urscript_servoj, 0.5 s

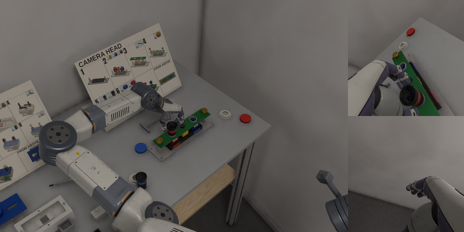R joints 117 13 -83 93 -100 96 -101, 519 42 275, 0 0 -100, 100 0 0, 96, tips 15 -12 123, 21 106 124, 4 106 125, -13 107 122, -28 104 102. L joints 64 134 -74 106 111 -46 -9, 250 665 113, -1 0 -100, -94 -34 1, 43, tips 15 -17 124, 24 -75 125, 6 -75 125, -10 -40 59, -22 -41 52. Torso joints 606. Base. Camera -17 -206 1097, 21 67 -72, 95 -30 0
servoj([2.0398, 0.2276, -1.4436, 1.6296, -1.7375, 1.6672, -1.7578]) # right
rq_move(0) # right
set_thumb([0.015, -0.012, 0.123]) # right
set_index([0.021, 0.106, 0.124]) # right
set_middle([0.004, 0.106, 0.125]) # right
set_ring([-0.013, 0.107, 0.122]) # right
set_little([-0.028, 0.104, 0.102]) # right
servoj([1.1231, 2.3321, -1.2947, 1.8441, 1.9435, -0.8048, -0.1575]) # left
rq_move(140) # left
set_thumb([0.015, -0.017, 0.124]) # left
set_index([0.024, -0.075, 0.125]) # left
set_middle([0.006, -0.075, 0.125]) # left
set_ring([-0.010, -0.040, 0.059]) # left
set_little([-0.022, -0.041, 0.052]) # left
set_torso([0.606])
set_base([0.000, 0.000, 0.0000])

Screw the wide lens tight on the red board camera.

servoj([2.0415, 0.2246, -1.4433, 1.6283, -1.7370, 1.6684, -1.7567]) # right
servoj([0.8157, 2.3801, -1.1535, 2.0411, 1.3757, -0.8298, 1.1147]) # left
set_thumb([0.015, -0.018, 0.124]) # left
set_index([0.024, -0.076, 0.125]) # left
set_ring([-0.010, -0.040, 0.066]) # left
set_little([-0.021, -0.040, 0.059]) # left
set_base([0.000, 0.000, 0.0004])
